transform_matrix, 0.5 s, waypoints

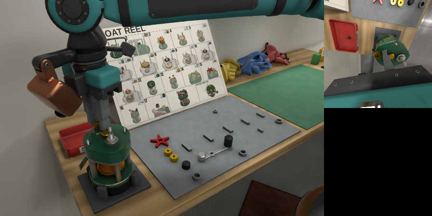R 834 293 137, 0 0 -100, -94 33 0, 26. Camera 579 667 409, 26 -83 -49, -96 -29 -2
matrix: -0.330 -0.944 0.003 0.834 -0.944 0.330 -0.002 0.293 0.001 -0.003 -1.000 0.137; gripper: 0.026

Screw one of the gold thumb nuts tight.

matrix: 0.766 -0.642 0.003 0.834 -0.642 -0.766 0.001 0.294 0.001 -0.002 -1.000 0.137
